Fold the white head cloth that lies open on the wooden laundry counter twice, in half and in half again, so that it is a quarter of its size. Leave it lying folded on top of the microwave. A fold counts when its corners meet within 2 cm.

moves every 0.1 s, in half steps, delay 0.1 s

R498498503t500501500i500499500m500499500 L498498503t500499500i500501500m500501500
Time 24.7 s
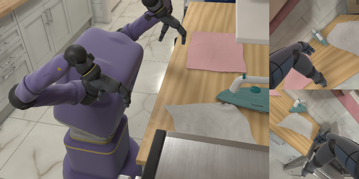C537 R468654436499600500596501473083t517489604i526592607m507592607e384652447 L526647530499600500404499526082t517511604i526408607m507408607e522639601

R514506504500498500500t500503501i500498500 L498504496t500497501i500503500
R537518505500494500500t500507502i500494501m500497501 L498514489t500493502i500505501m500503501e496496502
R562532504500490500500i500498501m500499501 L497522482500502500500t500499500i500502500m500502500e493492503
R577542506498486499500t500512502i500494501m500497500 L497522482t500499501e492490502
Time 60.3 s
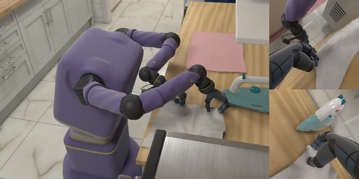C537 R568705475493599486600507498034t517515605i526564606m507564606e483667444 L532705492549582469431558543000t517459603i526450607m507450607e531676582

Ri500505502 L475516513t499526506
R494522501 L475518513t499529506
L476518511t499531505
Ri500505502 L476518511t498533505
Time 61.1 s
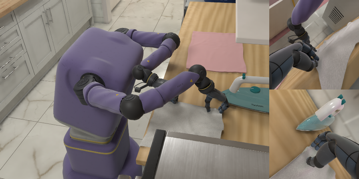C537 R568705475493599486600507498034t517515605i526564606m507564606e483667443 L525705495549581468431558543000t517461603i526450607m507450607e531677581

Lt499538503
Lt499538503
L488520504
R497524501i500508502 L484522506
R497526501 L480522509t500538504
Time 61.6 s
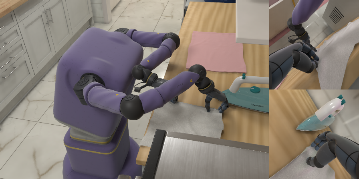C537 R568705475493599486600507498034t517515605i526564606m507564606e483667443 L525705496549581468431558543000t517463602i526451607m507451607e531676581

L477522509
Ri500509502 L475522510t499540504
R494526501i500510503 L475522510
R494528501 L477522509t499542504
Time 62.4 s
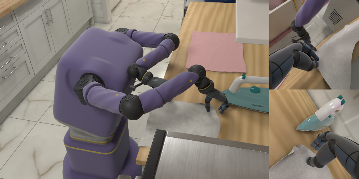C537 R568705475494599486600506498035t517515605i526565606m507565606e482667443 L519704499549581468431559542000t518463604i526451607m507451607e531677580

Lt499542501
Ri500511502 Lt499541502
Lt499540502
Ri500512502 Lt499539502
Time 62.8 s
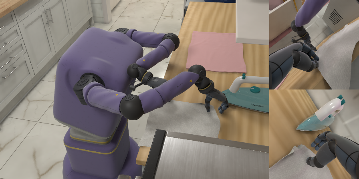C537 R568705475494599486600506498035t517515605i526565606m507565606e482667443 L519704499549581468431559542000t518463604i526451607m507451607e531677580

Lt499538502
R496514502i500513503
R493490503 L493522500
R483476513 L493520500t499538504
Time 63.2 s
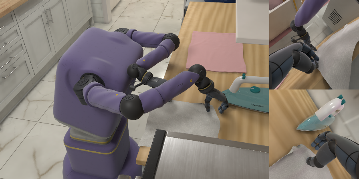C537 R567704475491599486600509498038t517515605i526568607m507568607e483667444 L520705499549581468431558543000t518464602i526451607m507451607e531677580

R466472528i500507501 L492518502t499538504
R450480537i500498499 L492516502t499538504
R445494541i500496499e486498489 Lt499538503
R456510531i500496499 L493518503
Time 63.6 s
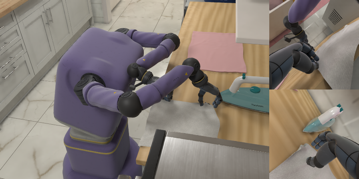C537 R558700482491598485600509498038t517514605i526568607m507568607e479663442 L519704498549581468431558543001t518467604i526451607m507451607e530676580

R477524518 L493518503t499536502
R492524509 Lt499535502
R498512503 Lt499534502
L493518503t498533502
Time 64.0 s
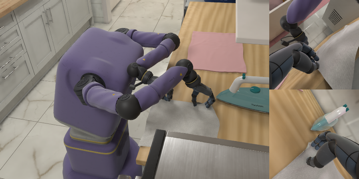C537 R555704485491598485600509498036t517514605i526566607m507566607e479665441 L519703498549581468431558543002t518468604i526451607m507451607e530676580

Lt498532502
hold
R499504502 Lt498531503
R499506502 L494514501t498530503
R504508498 L501512498
R514508490 L511512490t498529501
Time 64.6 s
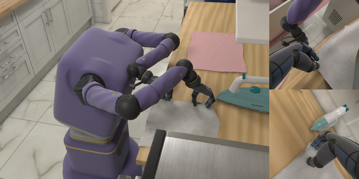C537 R556704485491599486600509498035t517514605i526565606m507565606e479665441 L519703498549582468431558543004t517470606i526451607m507451607e530676580

R522508483 L520514487t498527501
R526510481 L527516484t499523500
R527510479 L533518481t500517500
R527510479i500503501 L536518480t501511500
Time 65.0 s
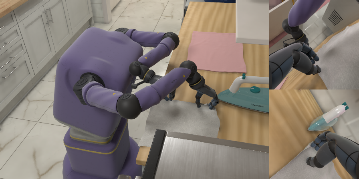C537 R560705481491599486600509498033t517514605i526563606m507563606e481665442 L523701495547582469431557544016t515482607i526451607m507451607e531676581

R527510479i500505501 L535518479t502507501
R526510478 L532514480t502503501
R526510478i500506501 L531512482t502501501
R525510480i500507502 L529510481t502499500
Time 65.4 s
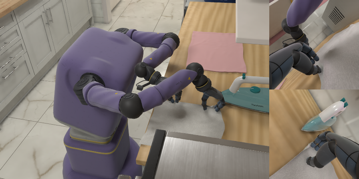C537 R566705477491599486600509498033t517515605i526563606m507563606e483666444 L529701491547583470430556544014t516480607i526451607m507451607e531677580

R518510483i500508502 L521508485t502497500
Lt502496500
Ri500509502 L503504499t501496500
Lt501496499
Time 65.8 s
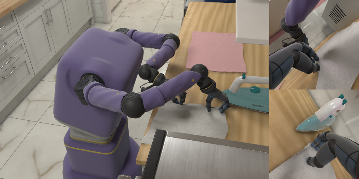C537 R569705475491599486600509498033t517515605i526563606m507563606e483666445 L532702489547583470430556544008t518474607i526451607m507451607e531677580

Ri500509502 Lt500496499
Ri500510502e511520502 Lt500496499
Lt499497499
hold
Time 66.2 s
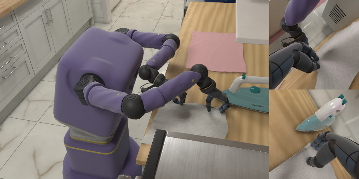C537 R569704475491599486600508498034t517515605i526564606m507564606e484668444 L532702489548583470430556544004t518470606i526451607m507451607e531677580

R500514500i500510501 L499500502
R501518498 L499506502
R501522498i500511501 L495512504
R498524499i500512502 L490514508
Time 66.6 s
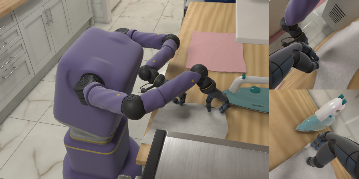C537 R569705475492599486600508498034t517515605i526564606m507564606e484668444 L532703489548582469431557544002t517469605i526451607m507451607e531678580

R498526499 L485516512
L483516513
R498528499i500513503 L483516513t499508503
Ri500514503 L481516514t499511504
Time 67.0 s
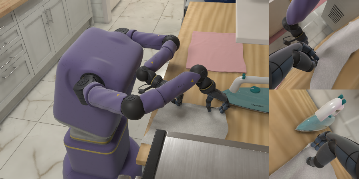C537 R569705475493599486600507498034t517515605i526564605m507564605e483668444 L529705491548582469431557544000t518460602i526450607m507450607e531679580

L481516514t498514505
R498530499i500515503 L480518513t498518505
L478518512t498521505
R498528499i500516503 L480520513t498524506i500502499
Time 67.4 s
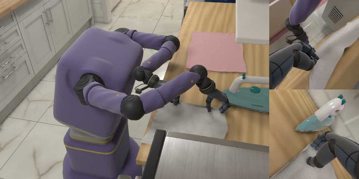C537 R569705475493599486600506498033t517515605i526563606m507563606e483668444 L526706494549581469431558543000t517456602i526449607m507449607e531680580

Ri500517503 L477520514t498528506i500503499
L474520514t498531507
Ri500518503 L475520513t498534507m500503499
Ri500519503 Lt499537507i500505498m500504499
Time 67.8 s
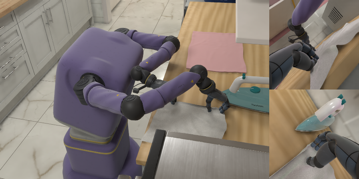C537 R569705475493599486600506498033t517515605i526563606m507563606e483668444 L523706496549581468431559542000t517455601i526448607m507448607e531681580

Lt499540507
Ri500520503 Lt499543506i500506498m500505498
Ri500521503 Lt499546505
L485522505t499547505i500505498
Ri500522503 L479522508t500547505i500505498
L475524510t499522506i500503498m500502499
